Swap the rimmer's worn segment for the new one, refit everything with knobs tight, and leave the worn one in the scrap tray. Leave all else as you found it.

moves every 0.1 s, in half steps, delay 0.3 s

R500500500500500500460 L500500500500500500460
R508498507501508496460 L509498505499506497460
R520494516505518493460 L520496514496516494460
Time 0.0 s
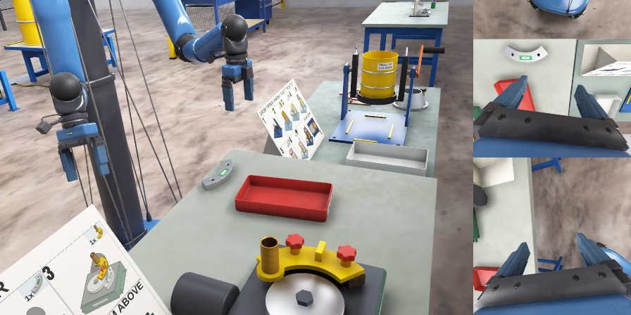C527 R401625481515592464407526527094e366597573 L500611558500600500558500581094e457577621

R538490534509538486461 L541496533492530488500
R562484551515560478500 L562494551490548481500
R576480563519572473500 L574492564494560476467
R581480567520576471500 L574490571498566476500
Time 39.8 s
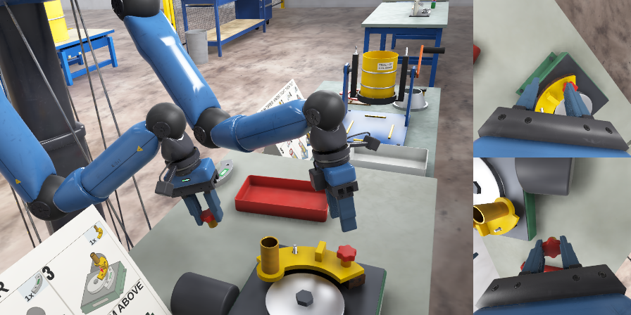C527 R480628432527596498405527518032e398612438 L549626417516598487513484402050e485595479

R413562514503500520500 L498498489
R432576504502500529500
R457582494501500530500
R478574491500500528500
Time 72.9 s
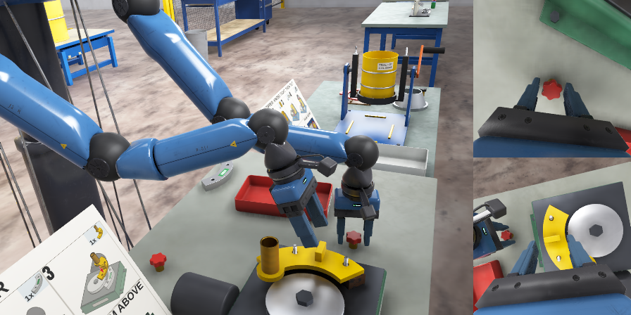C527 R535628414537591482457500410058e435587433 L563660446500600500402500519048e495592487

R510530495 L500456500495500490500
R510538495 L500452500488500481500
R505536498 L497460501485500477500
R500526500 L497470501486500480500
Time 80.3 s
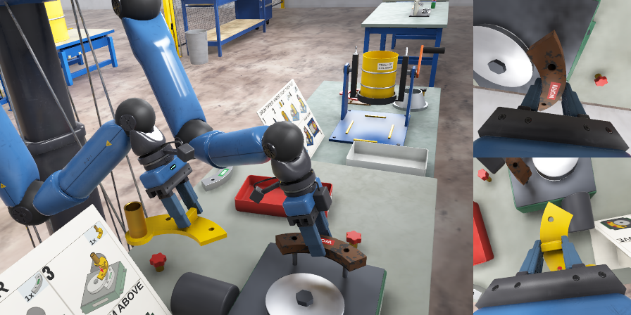C527 R473623425537591483457500410038e386615439 L538634414530594486542500591040e472603482

hold
hold
hold
L497490501498500499500 B497502502
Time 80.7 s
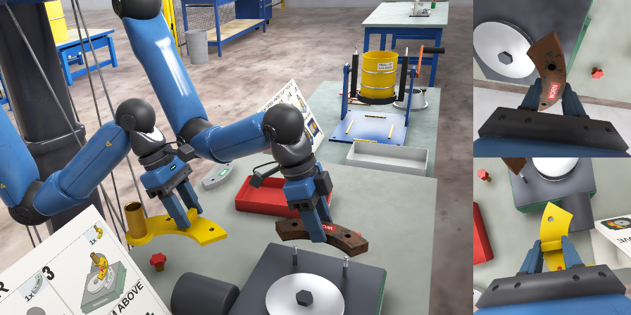C527 R473623425536592483457500410038e386615439 L538627413530594486542500591040e474601480

B490506506
B480511513
B471517519
B463522524
B458524527
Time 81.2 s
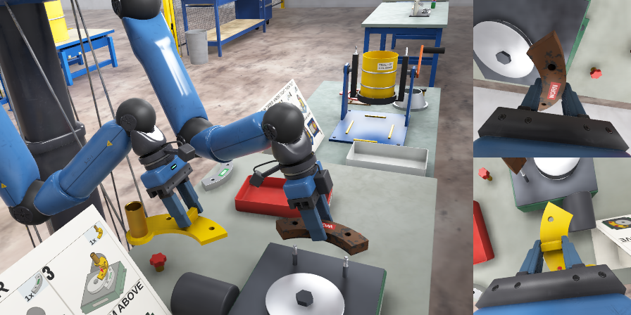C527 R473623427537592483458500409038e386615441 L538627415530594486542500591040e473601482

B456525529
B457525528
B460523526
B466518522
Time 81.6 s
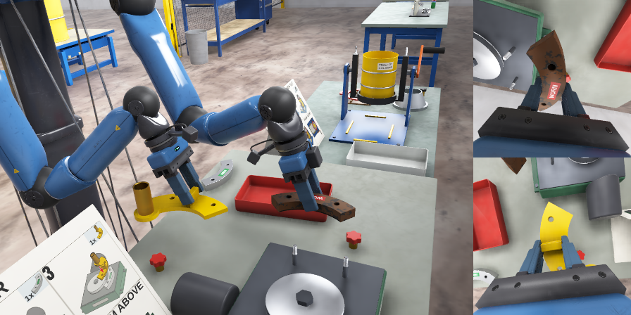C527 R472623451538592486464500407038e384615458 L538627444531594488535500594040e468601505

B474514517
B484509511
hold
hold
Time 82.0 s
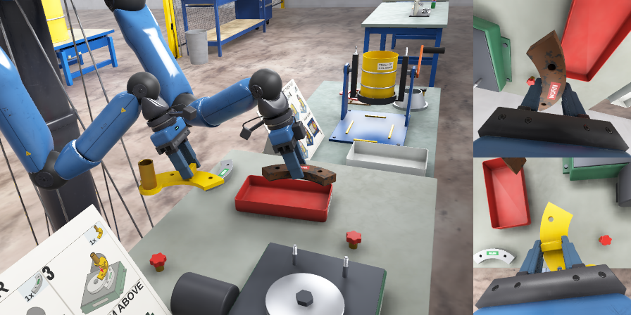C527 R468623477539591488472500404038e381615477 L535626476532594490528500596040e461601530

L500498494 B500500500
L493502508
L485510528498502499500
L476528546498506499500
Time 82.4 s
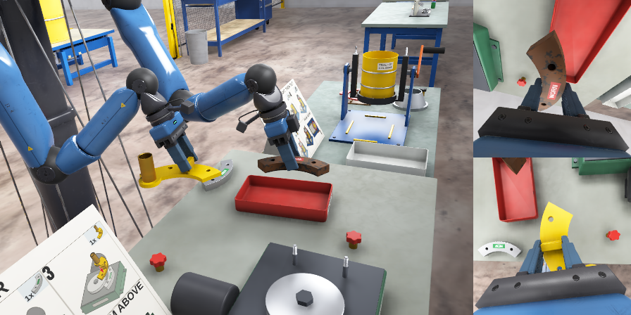C527 R467623483539591489474500403038e380615481 L533626483533594491526500597040e458601536

L472550556500506500500
L474564552500506500500
L480566542
L484550530500502500500
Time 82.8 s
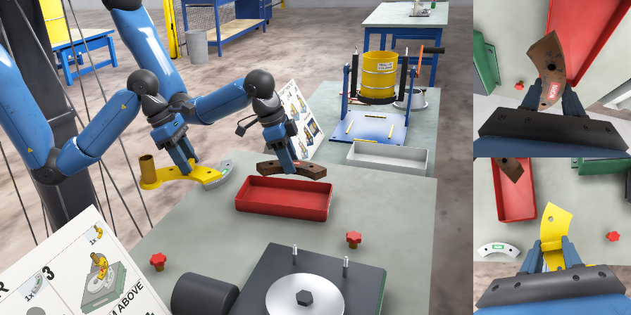C527 R467623483539591489474500403038e380615481 L531631487532594490528500596040e455605541

L488528521500502500500
L491506512
hold
hold
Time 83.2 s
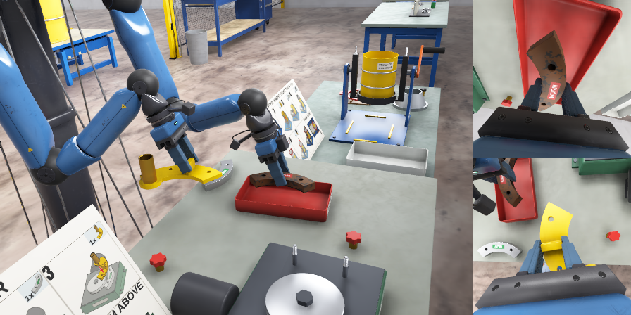C527 R467623483539592489474500403038e379615481 L527646497532594489531500595040e446611550

L498492499
L498496499
L497508501
L496524500
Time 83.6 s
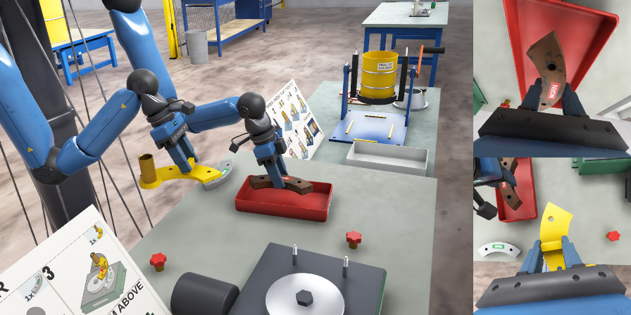C527 R467623483539591489474500403038e379615481 L526648498531594489532500595040e445611551

L495540502
L497544501
L497534501
L497524501501500498520
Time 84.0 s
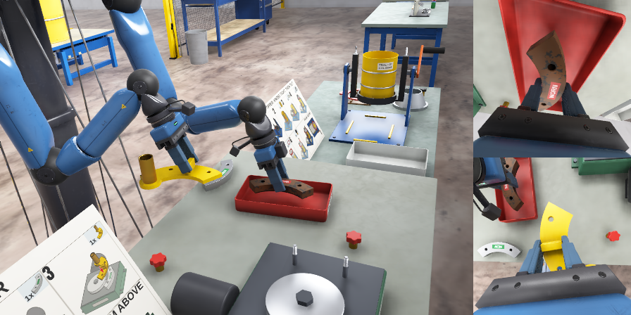C527 R467623483539592489474500403038e379615481 L527652498531594489531500595040e445611551

L497510501
hold
hold
hold
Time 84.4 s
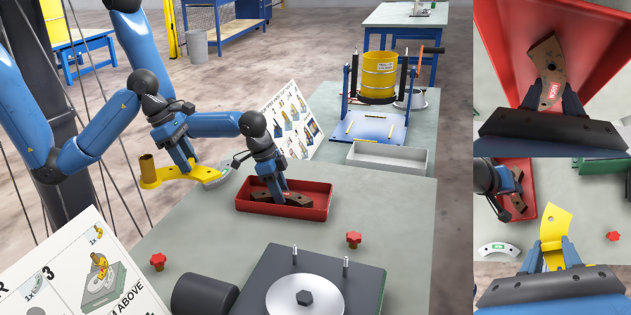C527 R467623483539591489474500403038e379615481 L527661498532594490531500595040e444612552

hold
hold
hold
hold
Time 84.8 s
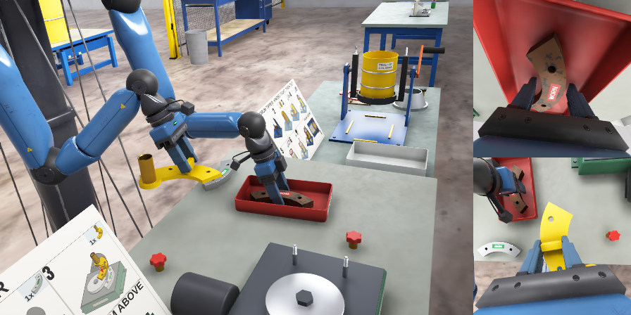C527 R467623483539591489474500403038e379615481 L526661498532594490532500595060e444612552

L497484501
L497464503500502500500
L491438507502510501500
L480424518506524502505
L460442538507546503500
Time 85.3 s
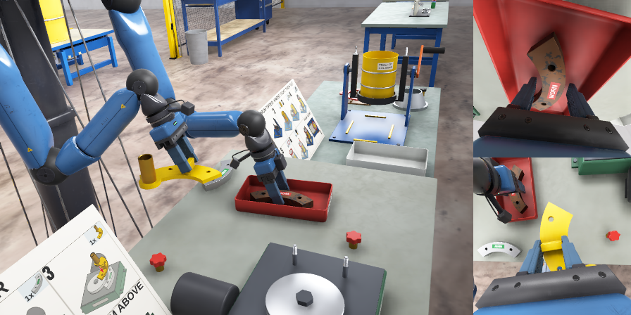C527 R467623483539591489474500403038e379615481 L526659498532594490532500595060e444612552

L441470555511564504500
L432486562511574504500
L431492564509576504497
L431496564506576500500
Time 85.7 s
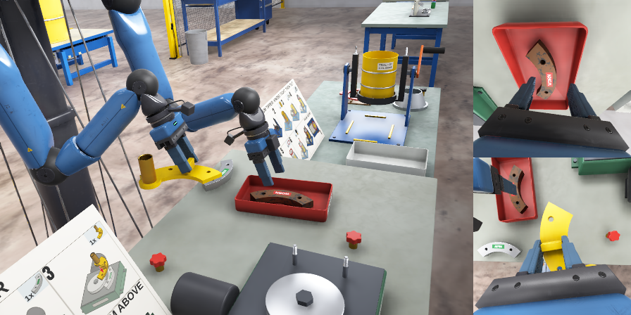C527 R467623483539591490474500403038e379615481 L520646504528595486555496583065e442613555

L432496562504576500500
L432498562503576499500
L432502562501576498500
L432508562500576496500
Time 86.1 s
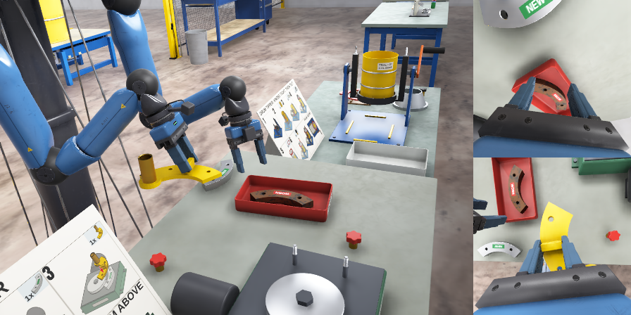C527 R467623483539591489474500403038e379615481 L505644518517596479591493540062e430616564

L437512559498572495500
L450512547496558494500
L465510531497540497500
L481506516498520499500
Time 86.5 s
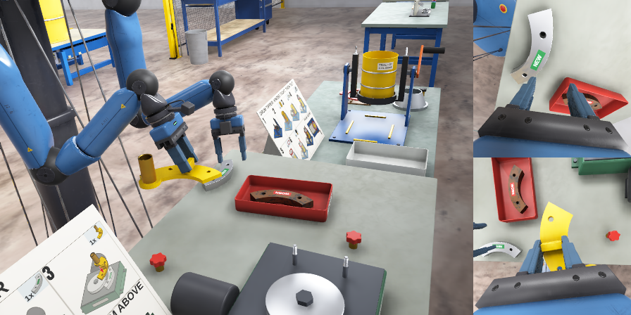C527 R467623483539591489474500403038e379615481 L492645530507596473599490490062e417617571

L494502504500506500500
hold
hold
hold
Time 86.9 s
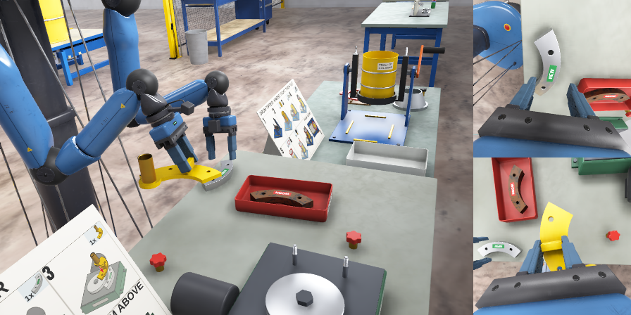C527 R467623483539591489474500403038e379615481 L484647537500595469591487460062e410616572

hold
hold
L502500501
hold
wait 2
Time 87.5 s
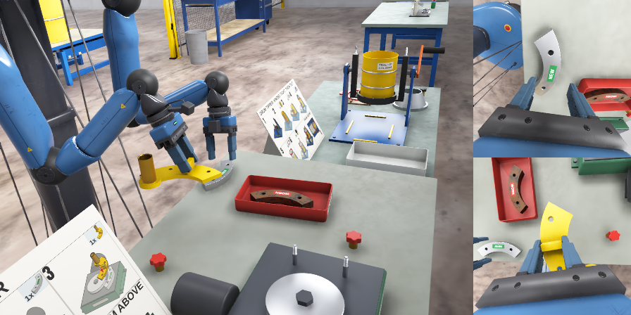C527 R467623483539591489474500403038e379615481 L484647537500595470591487460062e410616572

L496514499504502506500
L496532494506504513500
L498546493507504515500
L498554495508502514500
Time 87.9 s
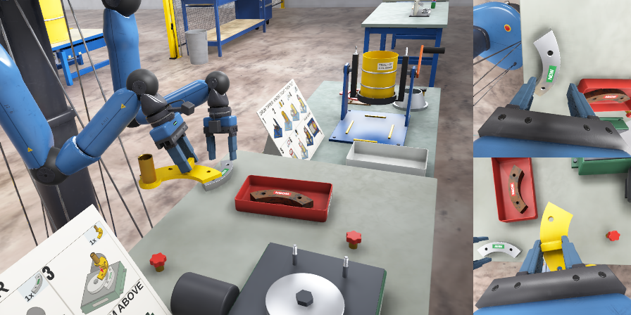C527 R467623483539591489474500403038e379615481 L484648537500595470591488460062e410616572

L497550497503502508500
L498536499
R497496501 L497518501500500500500
hold
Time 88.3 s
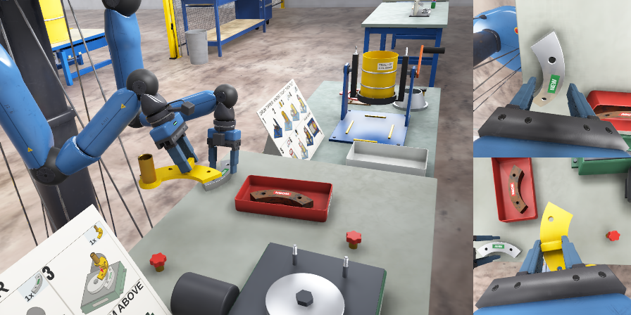C527 R467623483539591489474500403038e379615481 L483658536489596475590500457062e414617571

hold
L500498500500500500460
L500500500500500500460
L500500500500500500460
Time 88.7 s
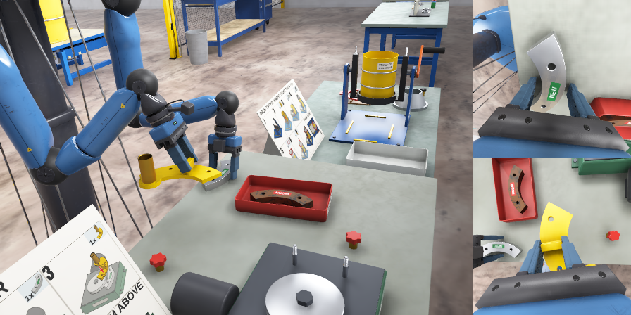C527 R467623483539591489474500403038e379615481 L483662536488596475590500457062e414617571

hold
L499498502500500500460
L500498500500500500460
hold
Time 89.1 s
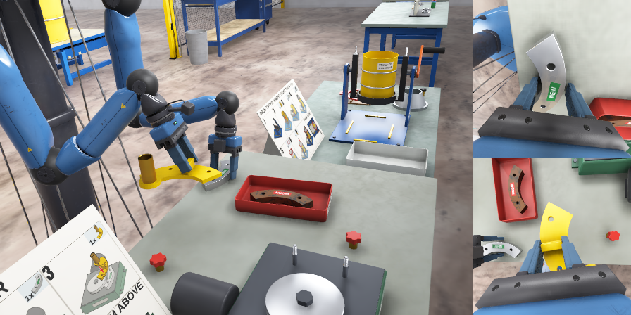C527 R467623483539591489474500403038e379615481 L483662536488596475590500457048e414617571

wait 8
L500480500
L504462495500496500500
L521442478501480496500
L537432459503460493500
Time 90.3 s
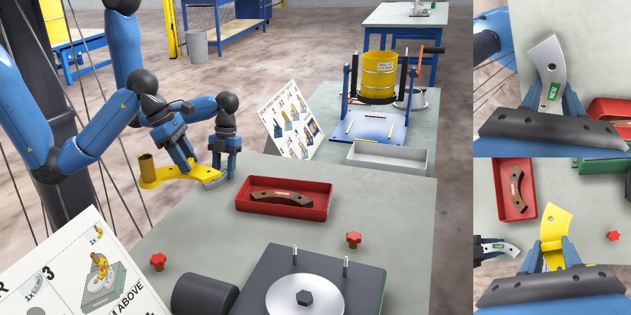C527 R467623483539591489474500403038e379615481 L483662536488596475590500457040e414617571

L548424446501446492500
L555428440498442493500
L559440435499438497500
L560448433500436500500
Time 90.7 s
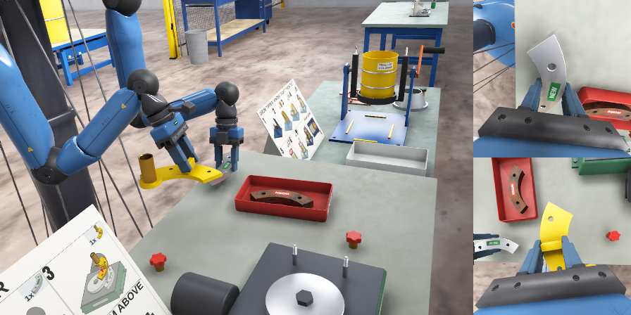C527 R467623483539591489474500403038e380615481 L488652531495597476596498472040e418617571

L560452433499436502500
L559454435497438501500
L559456435497438501500
L557458434497436501500
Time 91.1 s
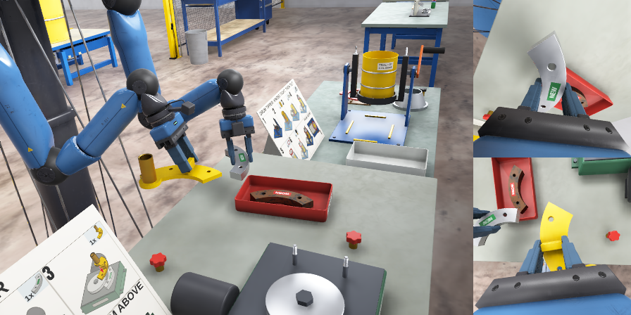C527 R467623483539591489474500403038e379615481 L501640517509597478598495519040e431616564

L557462434496436500500
L559466435494436500500
L559470435494438500500
L556474438494440498500
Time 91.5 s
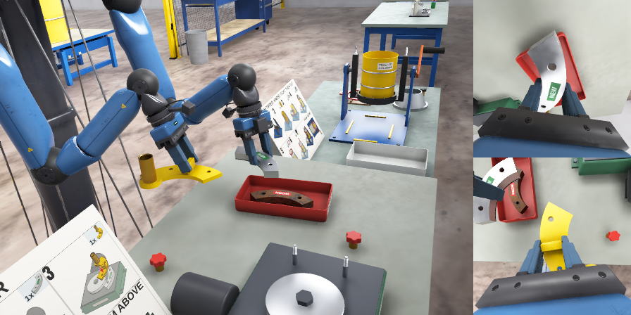C527 R467623483539591489474500403038e379615481 L515632502518597484577496563040e445611552

L542480452494454498500
L527486468494470498500
L511488487497484497500
hold
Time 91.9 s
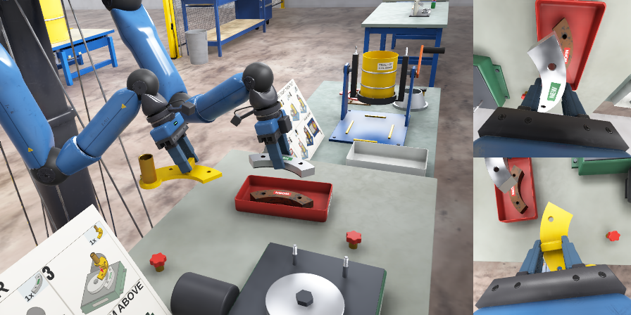C527 R467623483539591489474500403038e379615481 L528628487524597492539498592040e457603539

L497490503498500499500
hold
hold
B503498498
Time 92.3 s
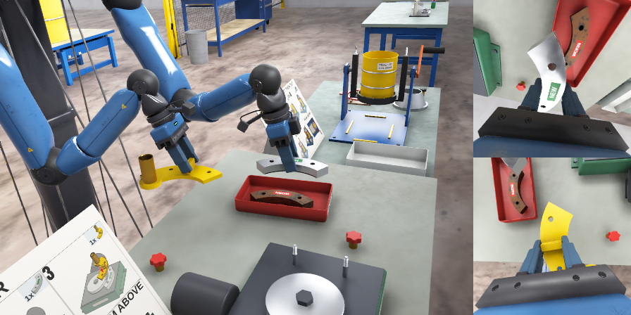C527 R467623483539592489474500403038e379615481 L532627483527596494525500597040e460600535

B508495495
B515492491
B520489488
B524486485
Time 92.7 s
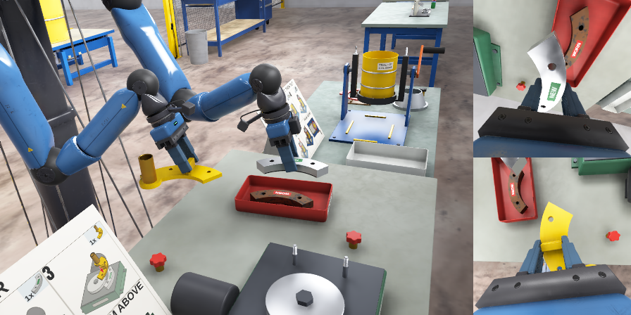C527 R467623482539591489474500404038e380615481 L532627482526596493525500597040e460600535

B528484483
B531483481
B532481480
B532481479
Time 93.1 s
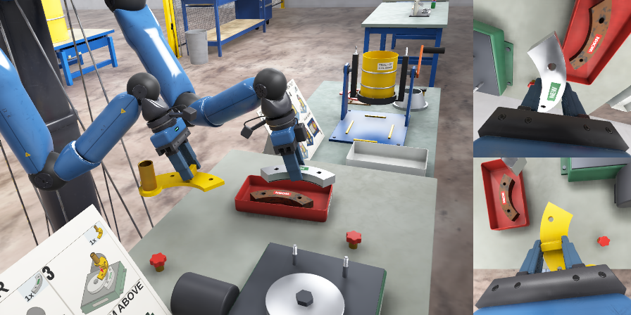C527 R470623471539591488470500405038e382615472 L534627468526596492529500596040e465600523

B533481479
B531482481
B529484483
B525486484
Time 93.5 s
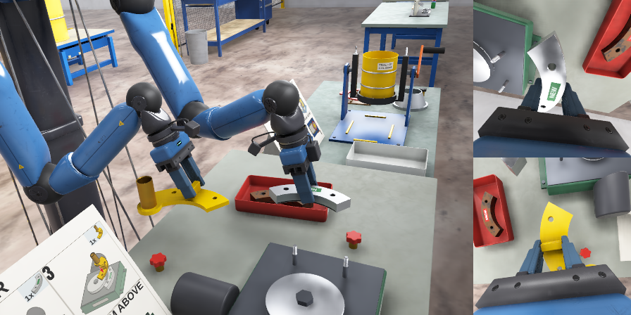C527 R473623450538592486465500407038e385615457 L538627444525596491534500594040e471600503

B521488487
B515491490
B510495493
B504498497
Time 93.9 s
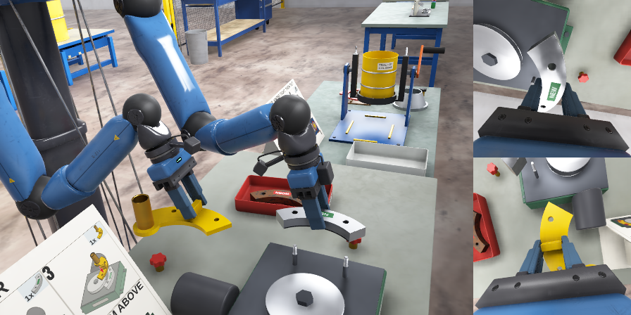C527 R475623431537592484459500409038e388615444 L539627421525596490540500592040e476600485

hold
hold
hold
hold
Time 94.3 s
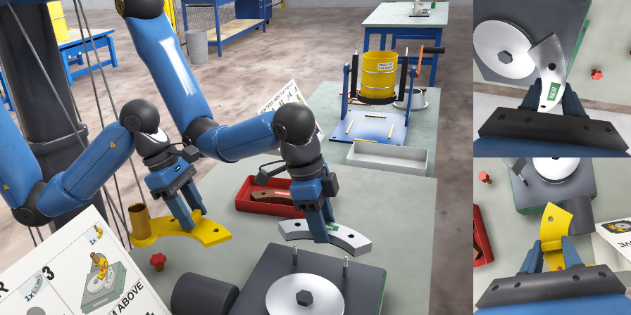C527 R475623424536592483457500410038e389615438 L539627413525596489542500591040e477600478

hold
hold
hold
hold
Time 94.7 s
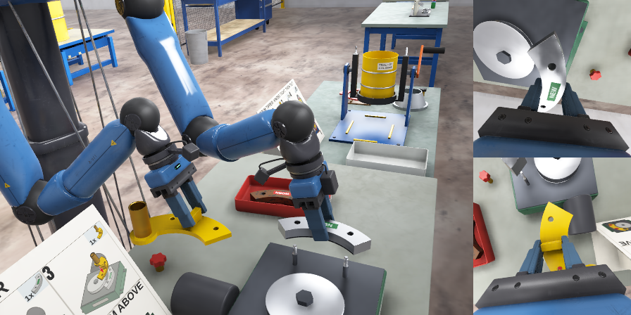C527 R475623425537591483457500409038e389615439 L539627414525596489541500591040e477600478

L492502503
L490512503
L491518501
L494516500498500499500
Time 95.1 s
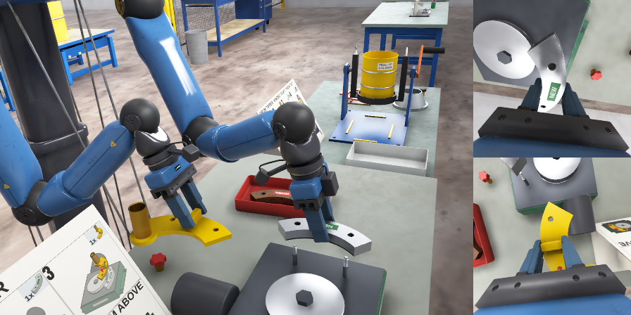C527 R475623425536592483457500409038e389615439 L539627414525596489542500591040e477600478

L494506500
L495496502
hold
hold
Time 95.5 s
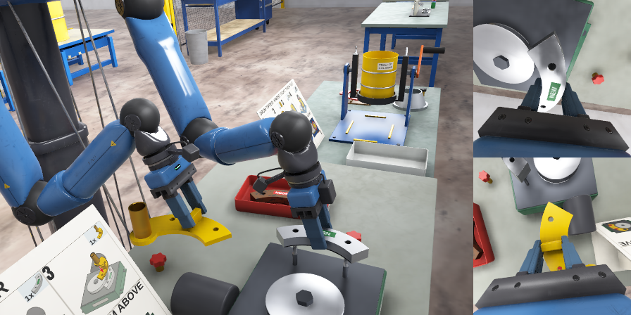C527 R475623425536592483457500409038e389615439 L538632413525596488541500591040e476601479

hold
hold
hold
L495490502
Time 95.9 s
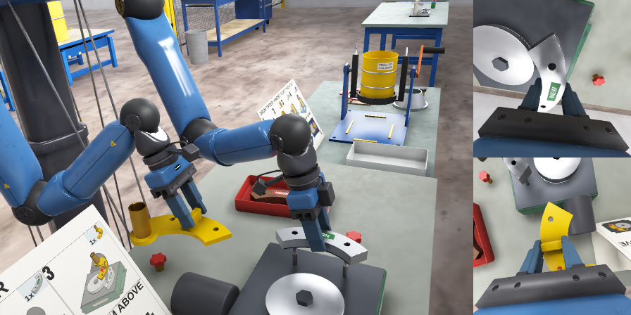C527 R475623425537591483457500409038e389615439 L538633414525596488541500591040e475602480

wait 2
L497490501
hold
L498498499
L498508499
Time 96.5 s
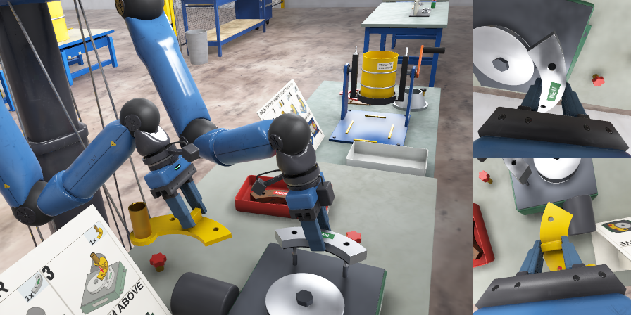C527 R475623425536592483457500409038e389615439 L538632414525596488541500591040e475602480

L498518499
L498524499
L497528501
L497532503
L497530503
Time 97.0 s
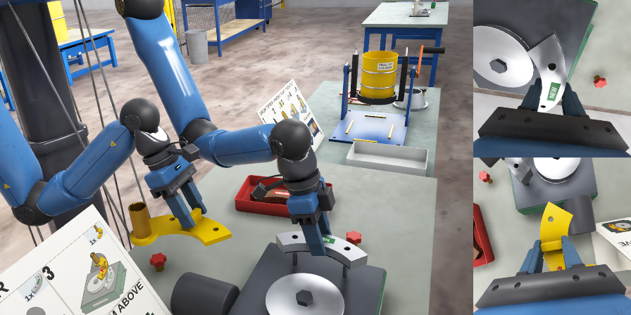C527 R475623425536592483457500409038e389615439 L538636413525596488541500591040e475602480

L499534502
L498518499
L497502501
hold
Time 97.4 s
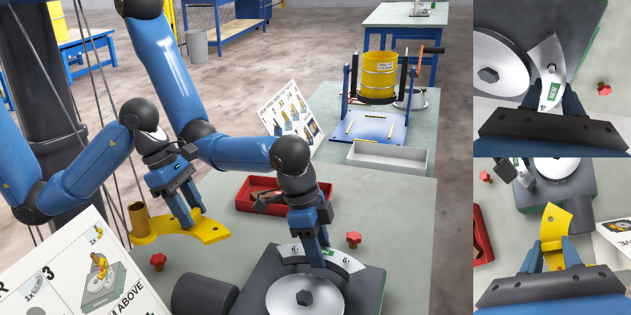C527 R475623425537591483457500409038e388615439 L538644413525596488541501591040e474603481

hold
hold
L498502499500502500516
hold
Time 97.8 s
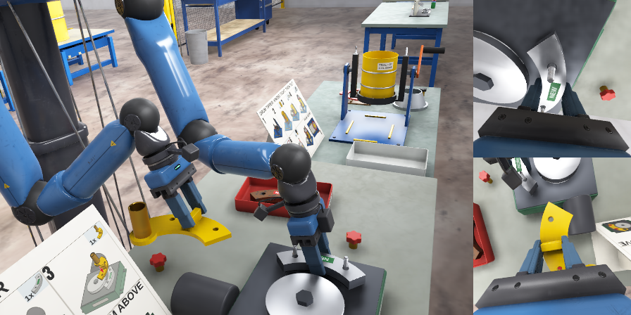C527 R475623425537591483457500409038e389615439 L538647413525596488541500591040e474603482

hold
hold
L499500502
hold
L499490502
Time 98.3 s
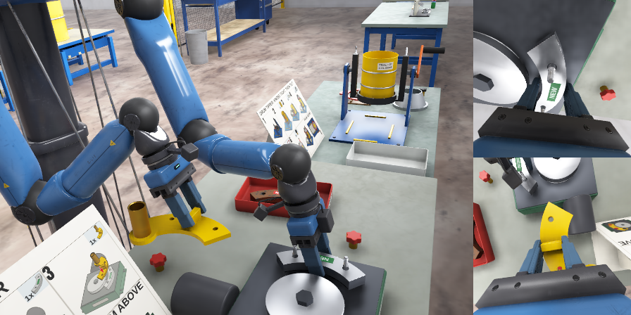C527 R475623425537591483457500409038e388615439 L538647413525596488542500591056e474603481

L499472502
R506496500 L502452505497492501500
R523496496 L508432512495480502500
R548498491 L522442527491458507500
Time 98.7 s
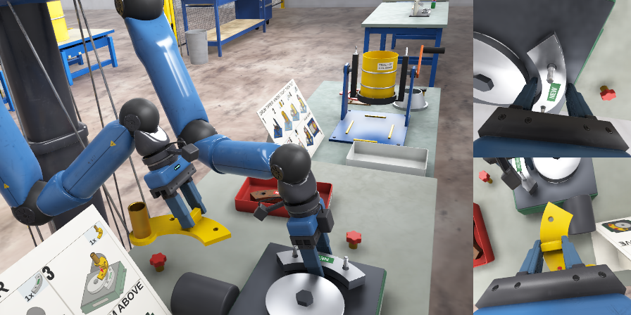C527 R475623425537591483457500409038e388615439 L538647413525596488542500591056e474603482

R576498486 L538478547484430513500
R594500482 L548508559481410516500
R603500482 L549520563481404516500
R604500480 L547526563481404516500
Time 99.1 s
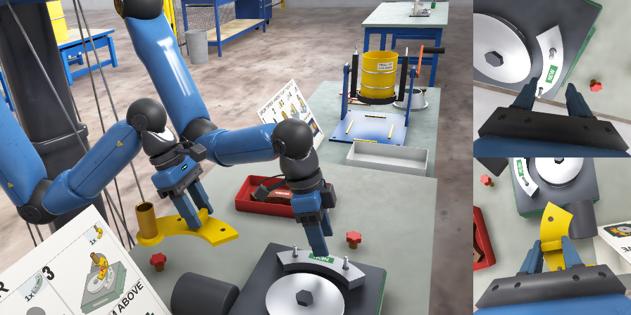C527 R481623424537591483457500410038e393614438 L540635416524596488526505596056e476602481

R602500479 L547528563481404516500
R601502481 L545530562482404514500
R601502481 L546534560484404513500
R600504480 L540534554487416512500
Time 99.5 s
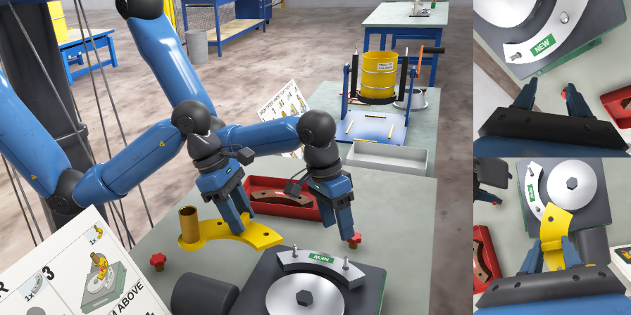C527 R500624420536592483457500409038e411608436 L549637428521597489465517592056e481602486

R598506479 L532526540492438510500
R577508484 L519516524495462507500
R544510491 L505504508497484501500
R519508496
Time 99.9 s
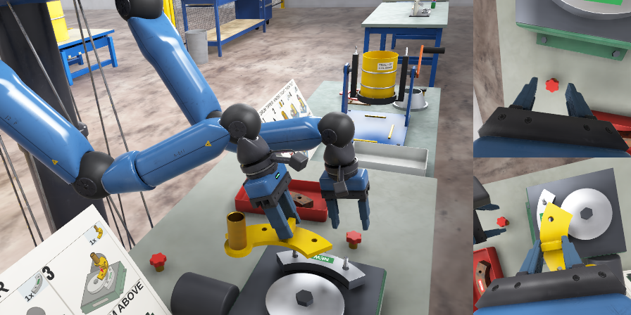C527 R526626415536592483458500409038e428596433 L560646442516598490408519536056e485602492

L496496500
R497496501498500499500
hold
hold
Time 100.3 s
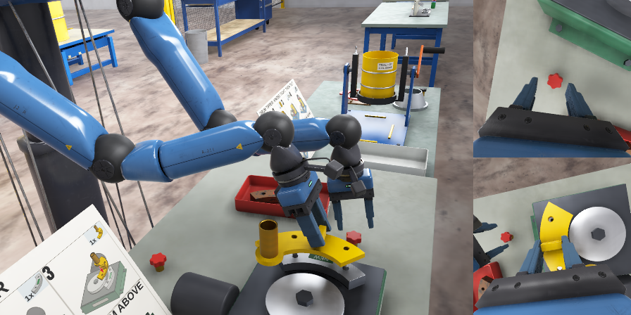C527 R538629413536592483457500410038e437588432 L563648445515598491403516519056e487602493

hold
hold
R498496499 L500500500
hold
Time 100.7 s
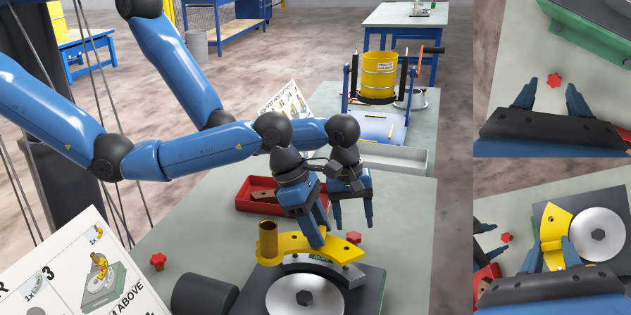C527 R538629413537591482457500410038e437588432 L563648445515598491403517519056e487602493

hold
hold
R500506500 L497510501505502510500
R498518499 L497522501512504519500
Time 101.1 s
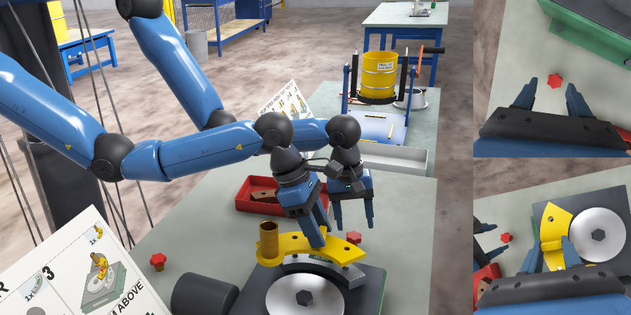C527 R538629413537591482457500410038e437588432 L563648445515598491403517519056e487602493

R498526499 L498534499514504520500
R500530500 L498542499511504517500
R498528499 L497538501505502508500
R497524501 L497526503
